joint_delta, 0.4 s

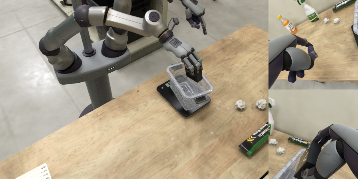R joints -51 60 63 -77 36 98, 606 307 207, 34 34 -88, 92 5 38, 65, tips 17 8 137, 26 90 138, 5 90 138, -15 85 134. L joints 8 -12 119 -51 44 51, 371 463 204, 0 0 -100, -81 -59 0, 0, tips 36 -86 104, 29 -124 133, 6 -28 83, -11 -25 77. Camera 1146 -176 870, -61 24 -75, 42 91 -5

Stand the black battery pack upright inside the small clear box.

R492575393654575332485t503541492i499478497m499486498r500499500 Lt500500500i500500500m500500500r500500500
